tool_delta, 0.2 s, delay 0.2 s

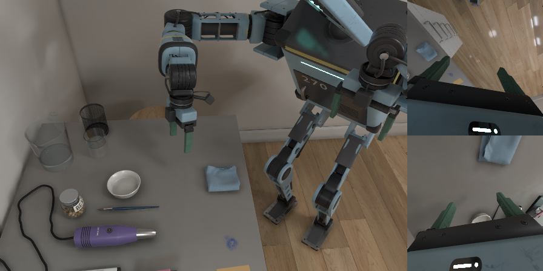R -73 802 812, -6 97 -22, 46 -17 -87, 94. L 364 598 662, 0 100 0, 75 0 -66, 110. Camera 917, 0 69 72, 100 0 0

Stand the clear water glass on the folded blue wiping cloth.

R410438489498491471497 L500500501
